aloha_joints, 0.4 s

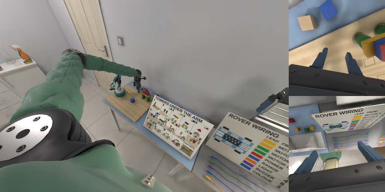R joints 73 60 -61 122 90 -106 60, 644 -301 1157, 0 0 -100, 0 -100 0, 110. L joints 88 60 -119 85 92 -59 -18, 779 554 798, 0 0 -100, -67 -74 0, 50. Torso joints 749. Base. Head 33 44. Camera 132 46 1512, 60 39 -70, 55 -84 0
[1.530, 1.055, -2.074, 1.483, 1.598, -1.024, -0.312, 0.45, 1.282, 1.055, -1.073, 2.131, 1.572, -1.851, 1.040, 1.00, 0.749, 0.000, 0.000, 0.000, 0.578, 0.767]

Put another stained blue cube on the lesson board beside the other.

[1.502, 0.985, -2.041, 1.382, 1.636, -1.038, -0.041, 0.45, 1.281, 1.055, -1.073, 2.132, 1.572, -1.850, 1.040, 1.00, 0.749, 0.000, 0.000, 0.000, 0.577, 0.767]
